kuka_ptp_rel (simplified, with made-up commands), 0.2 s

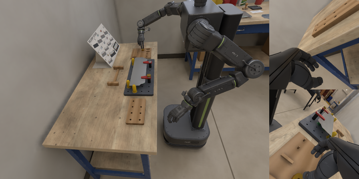R joints 58 73 -81 81 125 -67 -98, 431 -387 919, 0 1 -100, 1 100 1, 44, tips 13 11 105, 20 68 105, 5 67 105, -8 34 55, -18 33 50. L joints -61 8 31 130 14 -31 23, 193 422 848, 15 9 -99, -85 -50 -17, 22, tips 13 -22 104, 20 -57 105, 5 -57 105, -8 -34 55, -18 -33 50. Torso joints 808. Base. Camera 278 945 1593, 16 -72 -68, -99 -12 -11

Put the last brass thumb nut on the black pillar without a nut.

R: PTP_REL {A1 -0.34, A2 -0.82, A3 0.35, A4 -3.98, A5 0.73, A6 -1.90, A7 -2.86}
R: GRIP(43.9)
L: GRIP(21.7)
